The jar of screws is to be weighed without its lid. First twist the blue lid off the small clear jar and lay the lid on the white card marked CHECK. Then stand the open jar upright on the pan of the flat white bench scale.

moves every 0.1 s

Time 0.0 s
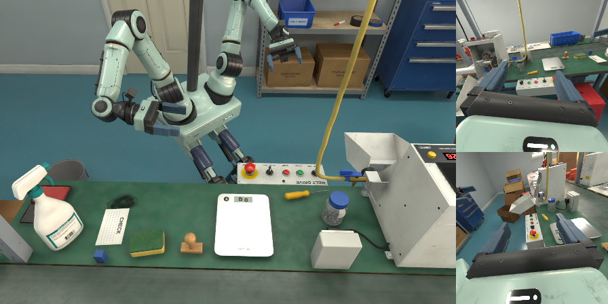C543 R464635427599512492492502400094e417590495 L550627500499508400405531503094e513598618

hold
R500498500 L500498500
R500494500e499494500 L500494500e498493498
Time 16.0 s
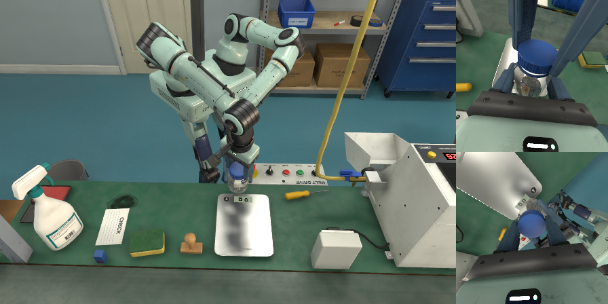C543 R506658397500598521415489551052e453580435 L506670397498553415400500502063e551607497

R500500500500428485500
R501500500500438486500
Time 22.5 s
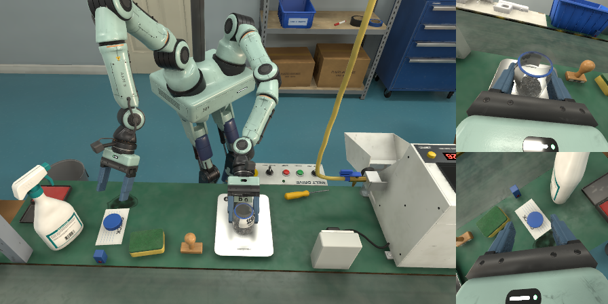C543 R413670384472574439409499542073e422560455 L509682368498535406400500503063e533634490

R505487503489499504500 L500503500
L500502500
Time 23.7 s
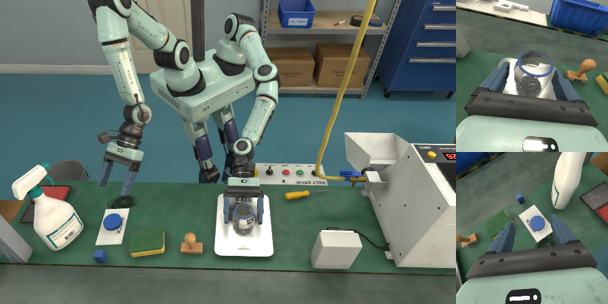C543 R414666385470567432409500541073e422560456 L509682369498534406400500503088e534635490

L501483536503500500500
L502474549507500500500
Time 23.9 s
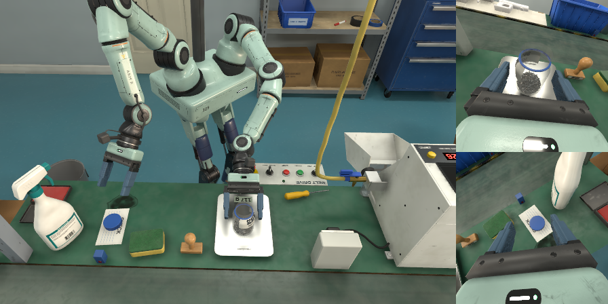C543 R414666385470567432409500541073e422560456 L509681373498535406400500503088e540632491

L501466556512500500500
L502462557517500499500
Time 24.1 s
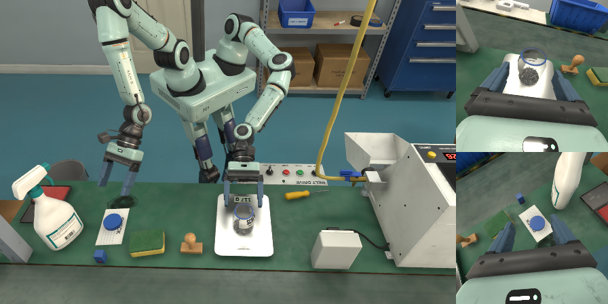C543 R414666385470567432409500541073e422560456 L509675381498539408400500502088e548624494

L502464551518500499500
L502470541516500499500
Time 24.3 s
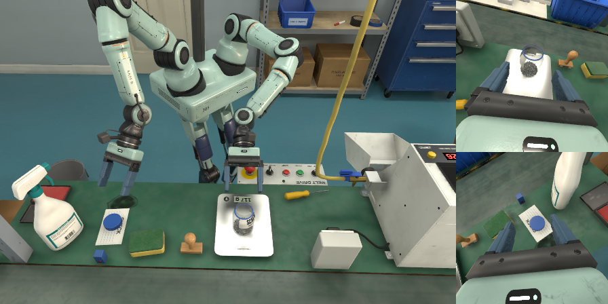C543 R414666385470567432409500541073e422560456 L510669390498547412400500502088e552612497

L501480528511500499500
hold
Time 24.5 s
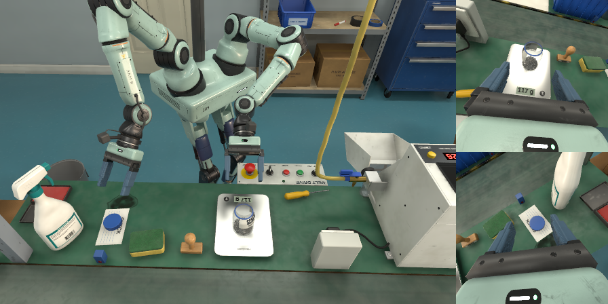C543 R414666385470567432409500541073e422560456 L510665395498554416400500502088e553604499

hold
hold
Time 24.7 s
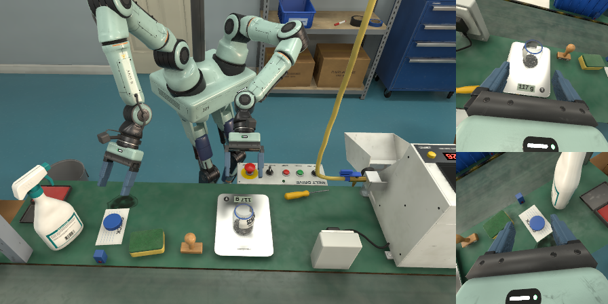C543 R414666385470567432409500541073e422560456 L510664397498555417400500502088e553602500

L500499500501500500500
hold
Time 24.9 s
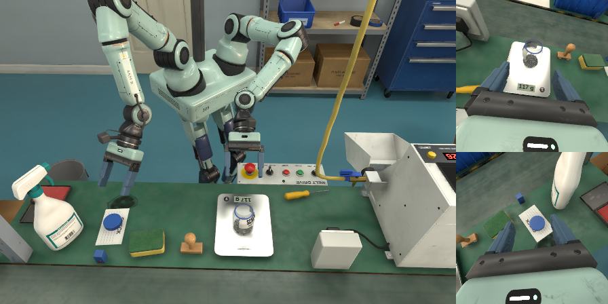C543 R414666385470567432409500541073e422560456 L510664397498556417400500502088e553601500

hold
hold
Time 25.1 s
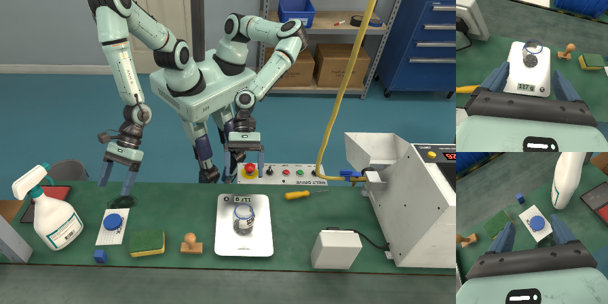C543 R414666385470567432409500541073e422560456 L510664397498556417400500502088e553601499

hold
hold
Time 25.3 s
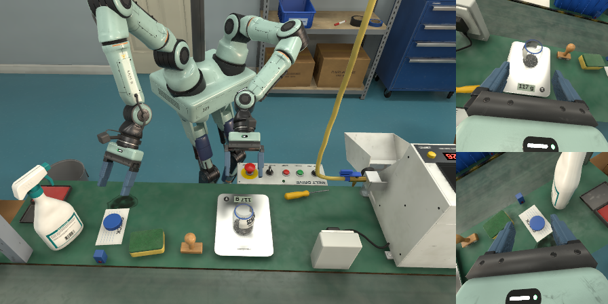C543 R414666385470567432409500541073e422560456 L510664397498556417400500502088e553601499

hold
hold
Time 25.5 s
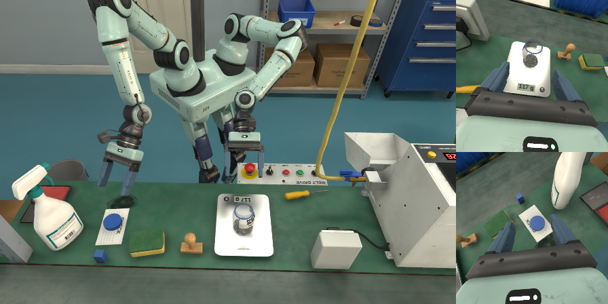C543 R414666385470567432409500541073e422560456 L510664397498556417400500502088e553601499

hold
hold
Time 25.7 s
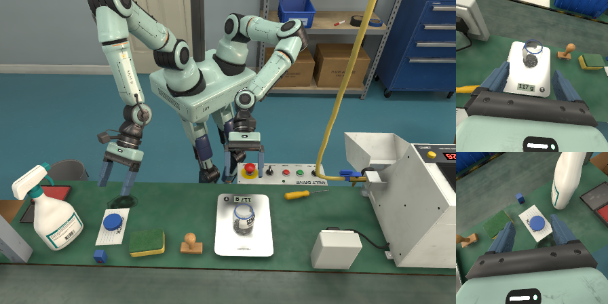C543 R414666385470567432409500541073e422560456 L510664397498556417400500502088e553601499

done
